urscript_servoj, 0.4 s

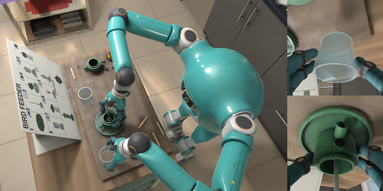R joints 125 61 -80 115 84 -71 -34, 529 -40 59, 40 22 -89, -49 87 -1, 61, tips 0 -39 145, 12 40 147, -12 39 147. L joints 122 71 -75 106 -90 71 128, 583 122 94, 41 -23 -88, 47 88 0, 56, tips 0 39 145, 12 -35 147, -12 -34 146. Torso joints 380. Base. Camera 597 357 1019, -23 -41 -88, -93 37 7
servoj([2.1894, 1.0584, -1.3936, 1.9986, 1.4647, -1.2422, -0.5991]) # right
rq_move(131) # right
set_thumb([0.000, -0.039, 0.145]) # right
set_index([0.012, 0.040, 0.147]) # right
set_middle([-0.012, 0.039, 0.147]) # right
servoj([2.1310, 1.2319, -1.3106, 1.8550, -1.5695, 1.2465, 2.2324]) # left
rq_move(141) # left
set_thumb([0.000, 0.039, 0.145]) # left
set_index([0.012, -0.035, 0.147]) # left
set_middle([-0.012, -0.034, 0.146]) # left
set_torso([0.380])
set_base([0.000, 0.000, 0.0000])

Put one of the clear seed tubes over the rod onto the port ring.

rq_move(162) # right
set_thumb([0.000, -0.029, 0.144]) # right
set_index([0.012, 0.038, 0.147]) # right
set_middle([-0.012, 0.025, 0.145]) # right
servoj([2.1476, 1.2298, -1.3116, 1.8442, -1.5545, 1.2571, 2.2251]) # left
rq_move(171) # left
set_thumb([0.000, 0.029, 0.144]) # left
set_index([0.012, -0.026, 0.145]) # left
set_middle([-0.012, -0.026, 0.145]) # left
set_base([0.000, 0.000, -0.0001])
